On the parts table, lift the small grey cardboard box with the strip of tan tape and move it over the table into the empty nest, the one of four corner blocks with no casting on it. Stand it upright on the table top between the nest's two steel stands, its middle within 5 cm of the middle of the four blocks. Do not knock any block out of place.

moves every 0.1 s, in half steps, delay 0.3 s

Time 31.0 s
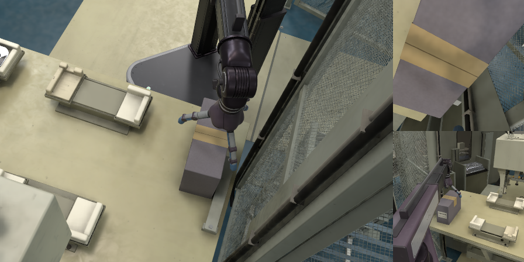C561 R551753386500600500598500478142t500391627i595555629m405555629e549692411

hold
hold
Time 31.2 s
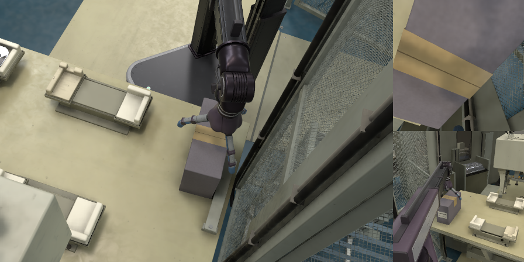C561 R551758386500600500598500478142t500391627i595555629m405555629e549698411

hold
R493508495t500504503i496498503m504498503
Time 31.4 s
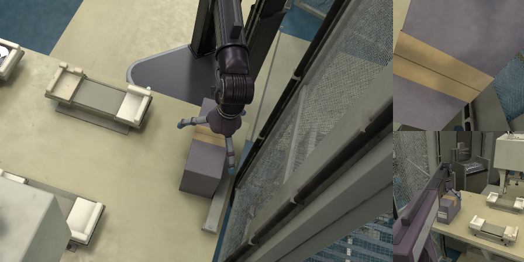C561 R551758386500600500598500478142t500391627i595555629m405555629e549698411

R490508492500502500500t500510509i491494507m509494507
R490508492t500512510i489493508m511493508
Rt500512510i489494508m511494508
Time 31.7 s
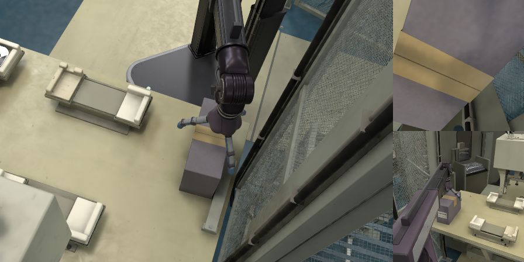C561 R551758386500600500598500478142t500392628i595555629m405555629e549698411

Rt500513509i491495507m509495507
Rt500512508i490494508m510494508
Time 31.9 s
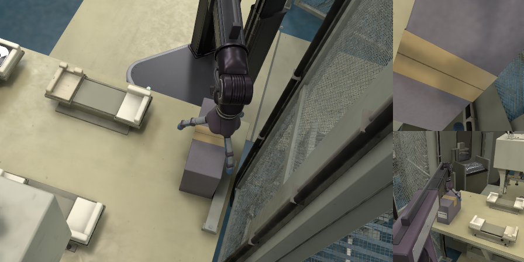C561 R550758385500600500598500478142t500400635i588550634m412550634e548698410

Rt500511506i490494507m510494507
R498508499t500509504i489494506m511494506
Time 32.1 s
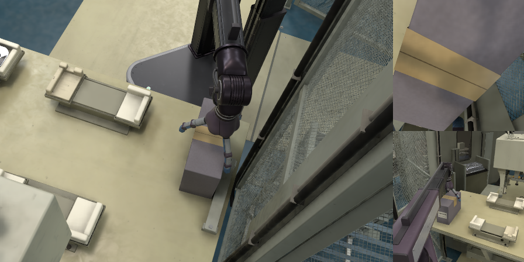C561 R549758385500600500597500478142t500405639i583548638m417548638e548698410

Rt500507502i488493504m512493504
Rt500506501i490493503m510493503
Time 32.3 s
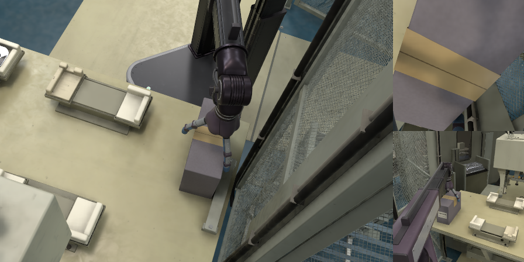C561 R550758385500600500597500478142t500413644i579546641m421546642e548698410

Rt500504500i493495502m496501499
Rt500503500i500499501m493503498
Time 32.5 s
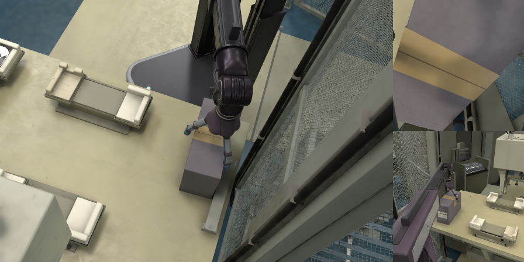C561 R550758385500600500597500478142t500420647i572543645m428543645e548698410

Rt500504500
Rt500509500
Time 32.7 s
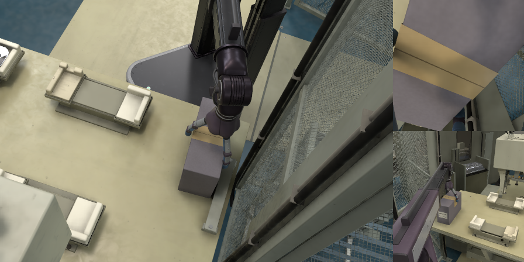C561 R550758385500600500597500478140t500423647i567540646m431541646e548698410

R500508500t500509500
Rt500501500i495496502m502498501
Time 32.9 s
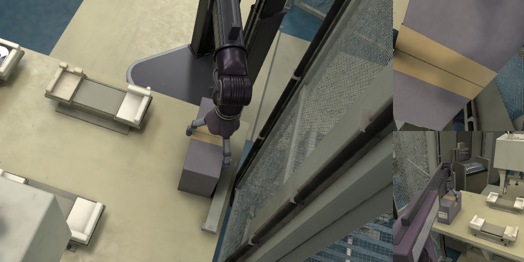C561 R549758385500600500597500478142t500425647i568540646m426543644e548698410

Rt500502502i487491504m510494505
Rt500509503i480486505m517490507
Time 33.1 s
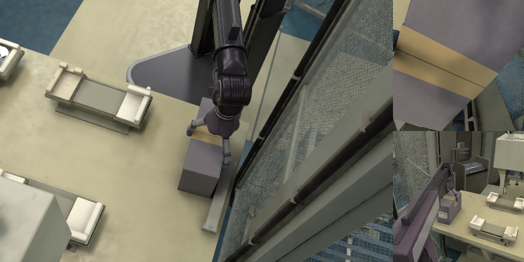C561 R549758385500600500597500477142t500429647i569541646m425544644e548698410

Rt500513503i481487504m517491506
R498508499t500516502i485488503m512492504
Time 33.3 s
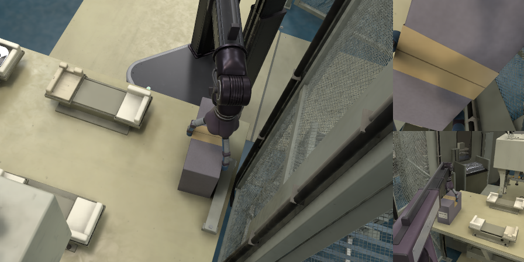C561 R549758385500600500597500477140t500427647i566540647m427542645e548698410

Rt500517502i489487502m506493503
Ri490486502m504492502
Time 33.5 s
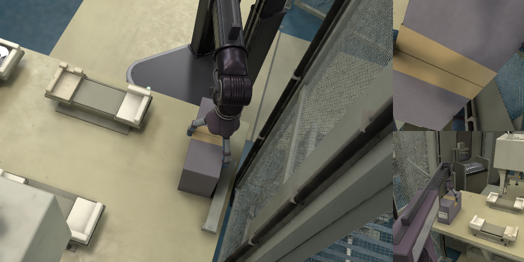C561 R550758385500600500597500477130t500427648i559538649m436539648e548698410

Rt500514502i491485502m504491502
hold
Rt500515502i492484502m503490502
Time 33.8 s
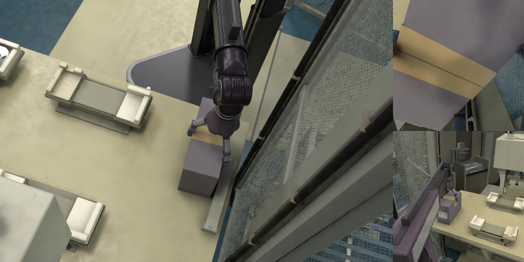C561 R550758385500600500597500478128t500428647i559538649m437539649e548698410

Ri493483502m502491502
R498504499
R498494499i494483501m501491501e500486500
R498478499e500470500
R499458502t500517502i494483501m499491500e500456500
R501440503e502446501
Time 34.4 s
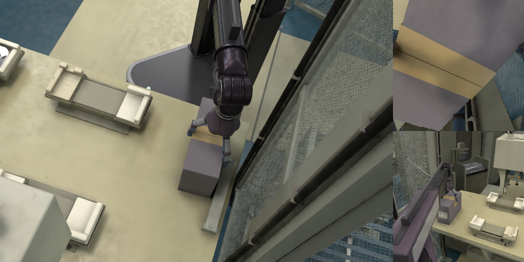C561 R550758385500600500597500477128t500427647i559537649m436538649e548697410

R499430502e502442501
R500430500e502440501
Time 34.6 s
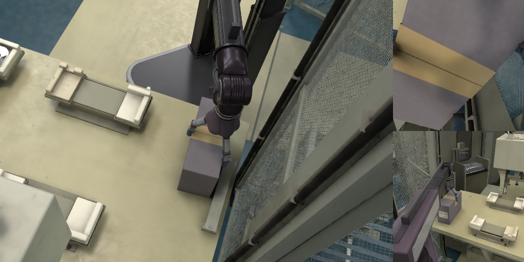C561 R549757385500600500597500478128t500426647i559536649m436538649e548696410

R499432502e502442501
R499430502499500502500e502442501
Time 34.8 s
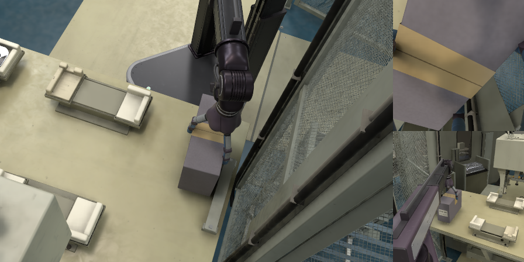C561 R549752385500600500597500478128t500426647i559536649m436537649e548692410

R499430502e502442501
R499430502e502442501
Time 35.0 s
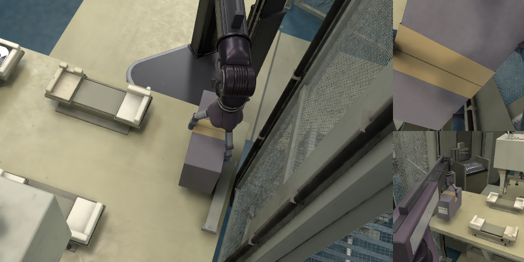C561 R549746385500600500597500478128t500426647i559536649m436537648e548684410

R499434502e503442499
R499444502e501442498
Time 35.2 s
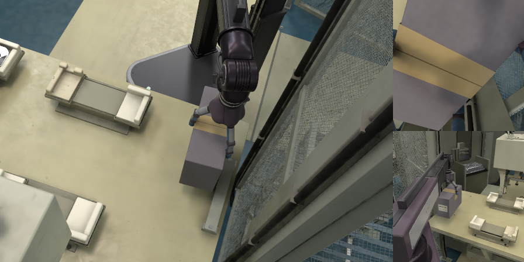C561 R549741385500600500597500478128t500426647i559536649m436537648e548679410

R499462502
hold
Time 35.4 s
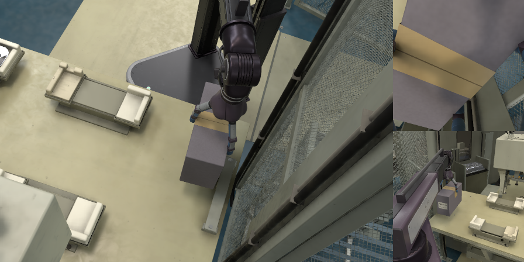C561 R549736385500600500597500478128t500426647i559536649m436537648e548674410

hold
hold
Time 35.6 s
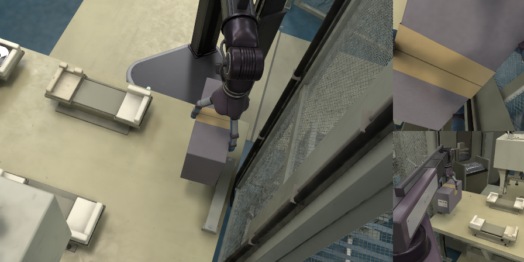C561 R549731385500600500597500478128t500426647i559536649m436537648e548669410

hold
hold
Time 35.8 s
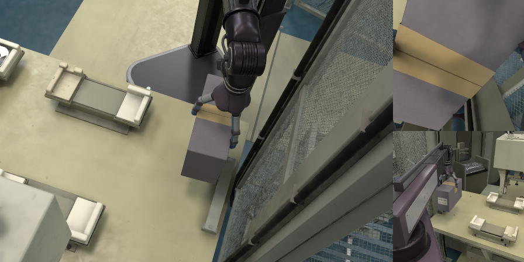C561 R549729385500600500597500478128t500426647i559536649m436537648e548668410

hold
R494506498501504503500
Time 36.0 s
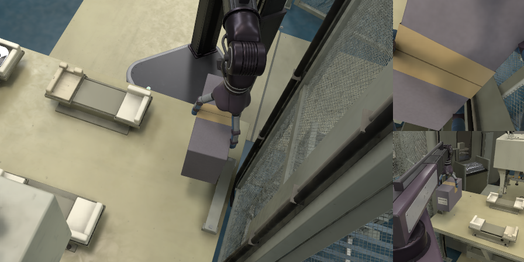C561 R549729385500600500597500478128t500426647i559536649m436537648e548668410

R479506493501512503500
R455506484499524502500
R426506475500536500500
R398506470500550500500
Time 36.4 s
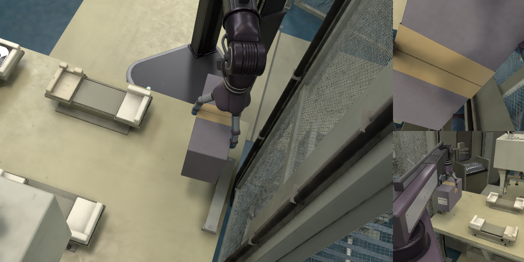C561 R549729385500600500597500477128t500426647i559536649m436537648e548668410

R372506466500562500500t500518503i496484501
R349506464499574502500
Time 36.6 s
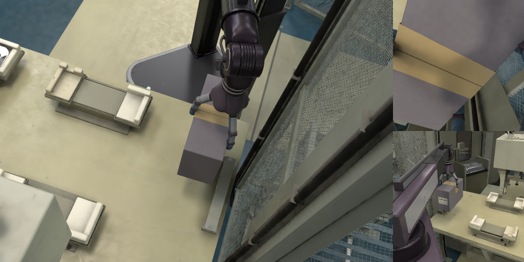C561 R545729384499600500595501470128t500426647i559536649m436537648e543668408

R329506466499582502500
R313506470499588502500
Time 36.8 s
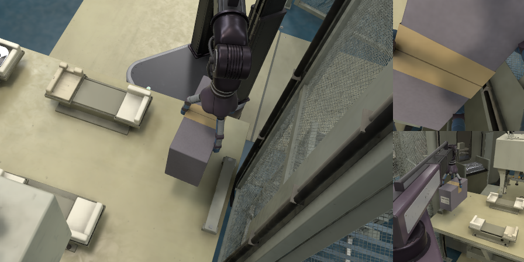C561 R537729381500600500590500456128t500426647i559536649m436537648e535668405

R302506477499590502500
R297506486499592502500
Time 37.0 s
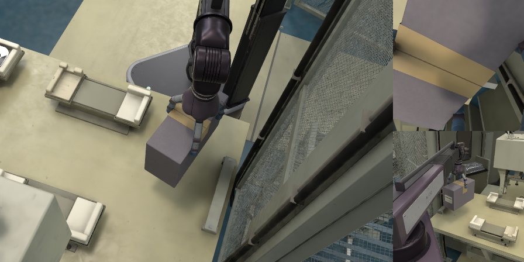C561 R524729378500600500579500438128t500426647i559536649m436537648e523668402

R298506495501590503500
R305506504501588503500
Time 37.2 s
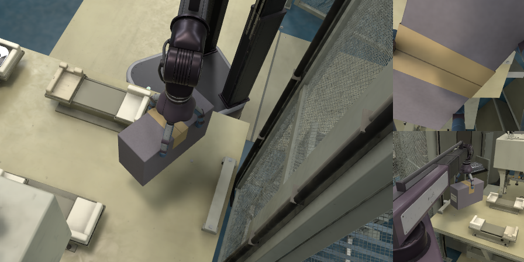C561 R513729376500600500566500424128t500426647i559535649m436537648e516668401

R318506510501580503500
R337506515499572502500
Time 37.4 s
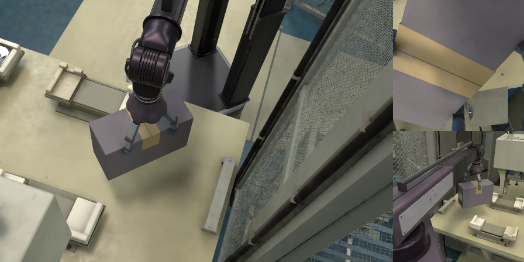C561 R492729374500600499537500407128t500426647i559535649m436537648e494668398

R360506517499562502500
R388506517500550500500
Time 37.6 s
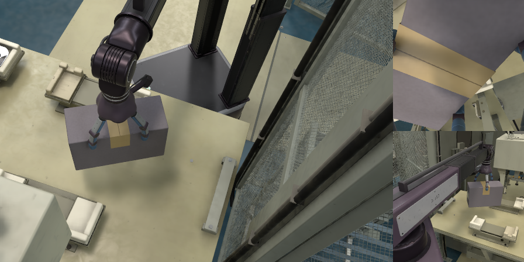C561 R475729374500600500513500401128t500426647i559535649m436537648e480668398

R418506515502536501500
R452506510502522501500
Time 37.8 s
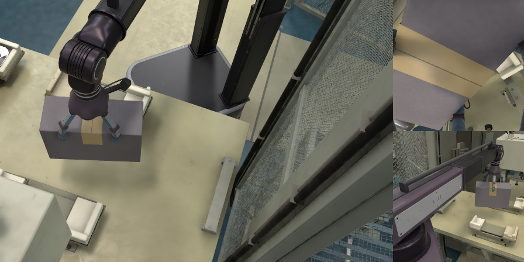C561 R462729375499600500492500400128t500426647i559535649m436537648e469668399

R476506506
hold
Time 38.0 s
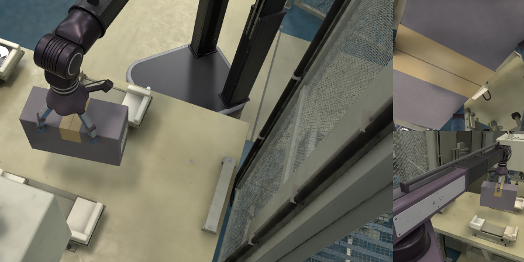C561 R452729377499600500478499403128t500426647i559535649m436537648e462668400

hold
hold
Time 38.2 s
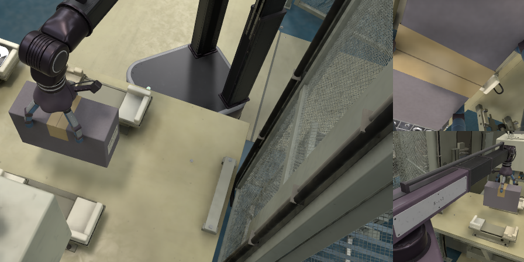C561 R448729377499600500472500404128t500426647i559535649m436537648e460668400

hold
R502506501501500498500
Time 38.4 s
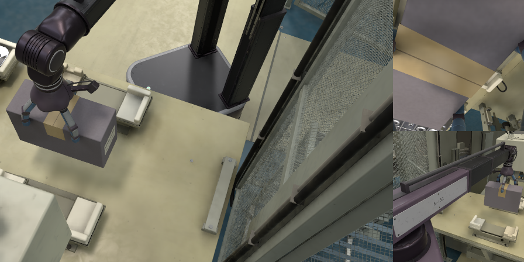C561 R448729377499600500471500404128t500426647i559535649m436537648e459668400

R502512501e498510499
R502524501e498522499
R499540502e500536500
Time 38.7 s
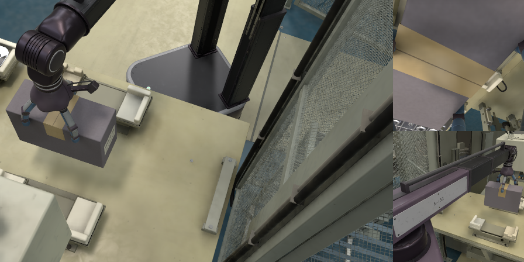C561 R448729377499600500471500404128t500426647i559535649m436537648e459668400

R499558502e500546500
R499570502e500554500
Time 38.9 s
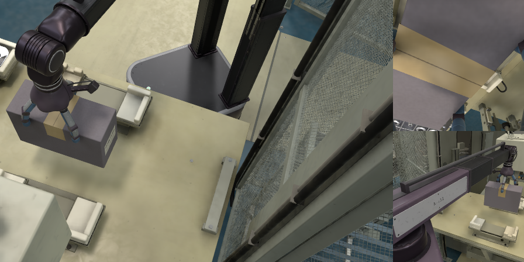C561 R448730377499600500471500404128t500426647i559535649m436537648e459669400

R501572503e500558500
R502574501e500558500
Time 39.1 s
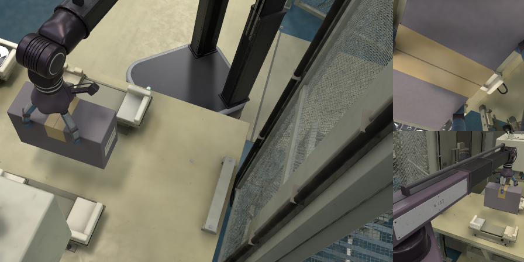C561 R448732377500600500471500404128t500426647i559535649m436537648e459671400

R502572501e500558500
R500572500e500558500
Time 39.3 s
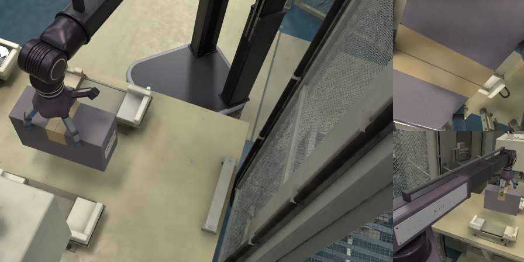C561 R448737377499600500471500404128t500426647i559535649m436537648e459675400

R499574502e500558500
R499574502e500558500
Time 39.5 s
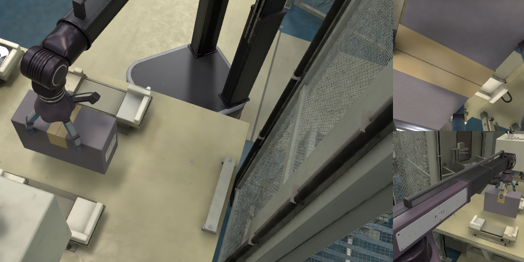C561 R448742377500600500471500404128t500426647i559535649m436537648e459680400

R501572503e500558500
R502564501e500558500
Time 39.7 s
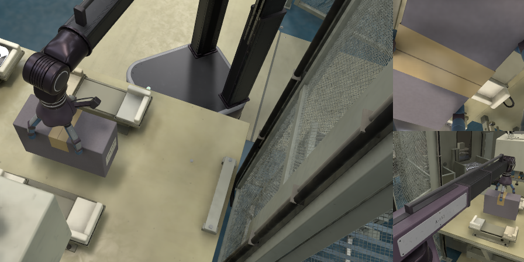C561 R448748377500600500471500404128t500426647i559535649m436537648e459688400

R502550501e500548500
Re500528500
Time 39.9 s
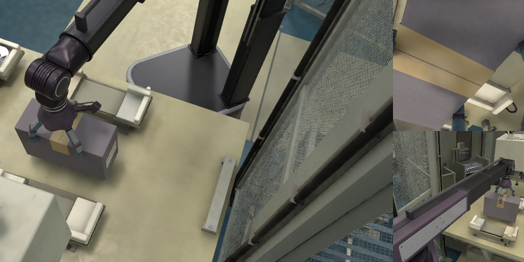C561 R448753377500600500471500404128t500426647i559535649m436537648e459693400

hold
hold
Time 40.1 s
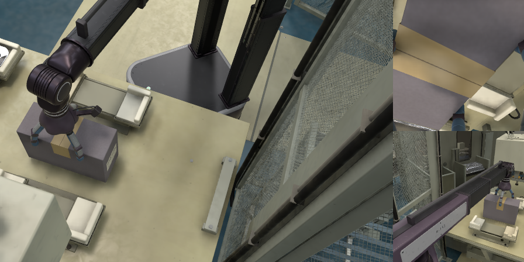C561 R448758377500600500471500404128t500426647i559535649m436537648e459697400

R500514500t500517502i493489501m501495501
Rt500507502i498495501m500497501
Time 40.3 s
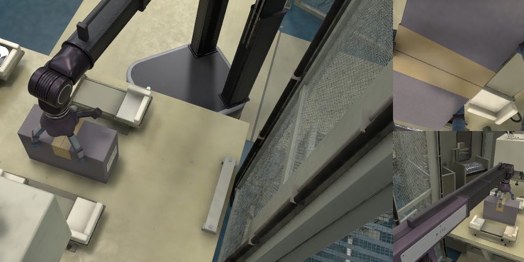C561 R448758378500600500471500404128t500426647i559536648m436537648e459698400

Rt500499500i501500500m499500500
Rt500498500
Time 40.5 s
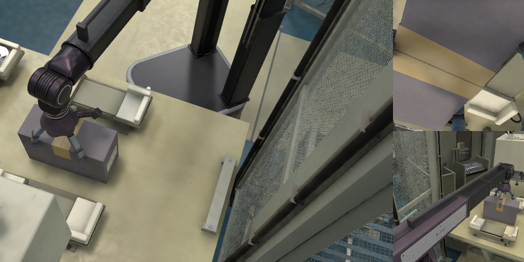C561 R448759378500600500471500404128t500426647i559536648m436537648e459698400

Rt500498500i502500500m499500500
Rt500499501i503500501m498500501
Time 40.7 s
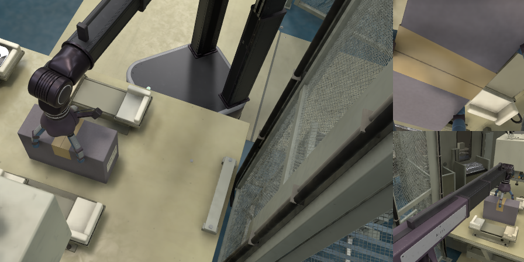C561 R448759378500600500471500404131t500425647i559537648m435539648e459699400

Rt500498501i504501501m497501500
Rt500491498i513504498m490504495
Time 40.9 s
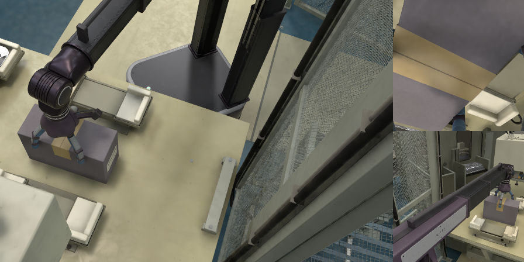C561 R448759378500600501471501404134t500422646i560538648m434540648e459699400

Rt500487494i519507492m484507489
Rt500487493i519507490m483508488
Rt500494497i509504494m493504495
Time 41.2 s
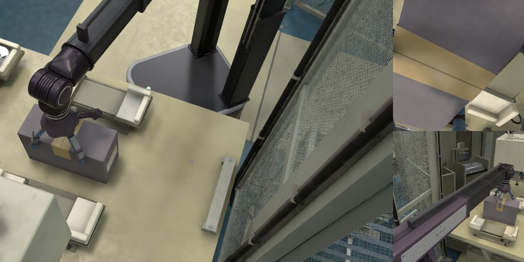C561 R448759378500600501471500404140t500420647i563539648m432541648e459699400

Rt500499500i501501499m501500501
Rt500502501i497499501m505497504
